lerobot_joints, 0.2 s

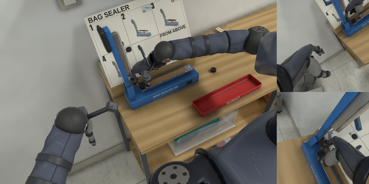R joints 85 11 -86 85 59 -65 45, 578 96 89, 0 0 -100, 83 56 0, 26, tips 16 28 124, 24 68 125, 7 69 125, -10 40 62, -21 39 55. L joints 68 98 -51 136 80 -71 42, 395 358 185, 0 0 -100, -100 0 0, 70, tips 15 -4 125, 24 -89 126, 6 -89 125, -10 -40 66, -22 -39 60. Torso joints 580. Base. Camera -74 310 810, 64 -19 -74, -41 -90 -12
{"right_j1.pos": 85.0, "right_j2.pos": 10.6, "right_j3.pos": -86.3, "right_j4.pos": 85.1, "right_j5.pos": 59.5, "right_j6.pos": -65.1, "right_j7.pos": 45.5, "right_grip.pos": 27, "right_thumb_x.pos": 16.4, "right_thumb_y.pos": 27.9, "right_thumb_z.pos": 123.8, "right_index_x.pos": 23.8, "right_index_y.pos": 67.5, "right_index_z.pos": 124.8, "right_middle_x.pos": 6.6, "right_middle_y.pos": 69.2, "right_middle_z.pos": 124.9, "right_ring_x.pos": -9.7, "right_ring_y.pos": 39.7, "right_ring_z.pos": 61.6, "right_little_x.pos": -21.4, "right_little_y.pos": 39.4, "right_little_z.pos": 55.5, "left_j1.pos": 67.8, "left_j2.pos": 98.3, "left_j3.pos": -51.0, "left_j4.pos": 136.1, "left_j5.pos": 80.4, "left_j6.pos": -71.1, "left_j7.pos": 42.2, "left_grip.pos": 73, "left_thumb_x.pos": 15.2, "left_thumb_y.pos": -4.2, "left_thumb_z.pos": 124.5, "left_index_x.pos": 23.7, "left_index_y.pos": -89.0, "left_index_z.pos": 125.6, "left_middle_x.pos": 6.0, "left_middle_y.pos": -89.5, "left_middle_z.pos": 125.3, "left_ring_x.pos": -9.9, "left_ring_y.pos": -40.0, "left_ring_z.pos": 65.6, "left_little_x.pos": -21.7, "left_little_y.pos": -38.8, "left_little_z.pos": 59.9, "t1.pos": 580.3, "forward.pos": 0.0, "left.pos": 0.0, "turn_left.pos": 0.0}

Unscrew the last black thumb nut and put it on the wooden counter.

{"right_j1.pos": 84.8, "right_j2.pos": 4.2, "right_j3.pos": -86.3, "right_j4.pos": 83.7, "right_j5.pos": 49.2, "right_j6.pos": -81.8, "right_j7.pos": 74.0, "right_grip.pos": 25, "right_thumb_x.pos": 15.4, "right_thumb_y.pos": 27.9, "right_thumb_z.pos": 123.8, "right_index_x.pos": 23.8, "right_index_y.pos": 68.1, "right_index_z.pos": 124.7, "right_middle_x.pos": 6.6, "right_middle_y.pos": 66.7, "right_middle_z.pos": 124.9, "right_ring_x.pos": -9.7, "right_ring_y.pos": 39.7, "right_ring_z.pos": 63.6, "right_little_x.pos": -21.4, "right_little_y.pos": 39.4, "right_little_z.pos": 57.5, "left_j1.pos": 67.7, "left_j2.pos": 98.4, "left_j3.pos": -51.1, "left_j4.pos": 136.0, "left_j5.pos": 80.4, "left_j6.pos": -71.0, "left_j7.pos": 42.1, "left_grip.pos": 73, "left_thumb_x.pos": 15.4, "left_thumb_y.pos": -3.8, "left_thumb_z.pos": 124.5, "left_index_x.pos": 23.7, "left_index_y.pos": -89.2, "left_index_z.pos": 125.5, "left_middle_x.pos": 6.0, "left_middle_y.pos": -89.6, "left_middle_z.pos": 125.3, "left_ring_x.pos": -9.9, "left_ring_y.pos": -40.1, "left_ring_z.pos": 66.2, "left_little_x.pos": -21.2, "left_little_y.pos": -39.0, "left_little_z.pos": 59.8, "t1.pos": 580.4, "forward.pos": 0.0, "left.pos": 0.0, "turn_left.pos": 0.0}
